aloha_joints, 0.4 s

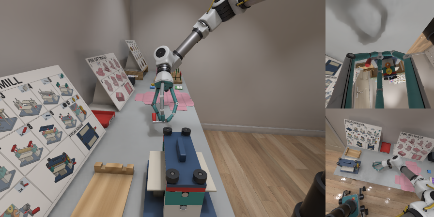R joints 31 84 -78 82 -31 48 15, 404 -423 73, 20 62 -76, -54 71 45, 15, tips 0 -12 198, 11 8 199, -14 7 199. Torso joints 468. Base. Camera 633 127 364, -34 -86 -38, -93 35 5
[0.545, 1.468, -1.365, 1.424, -0.543, 0.843, 0.258, 0.08, 0.000, -0.012, 0.198, 0.011, 0.008, 0.199, -0.014, 0.007, 0.199, 0.468, 0.000, 0.000, 0.000]

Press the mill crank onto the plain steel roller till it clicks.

[0.596, 1.428, -1.544, 1.387, -0.165, 0.929, 0.499, 0.00, -0.001, 0.004, 0.192, -0.011, -0.004, 0.190, 0.012, -0.005, 0.187, 0.464, 0.000, 0.000, 0.000]
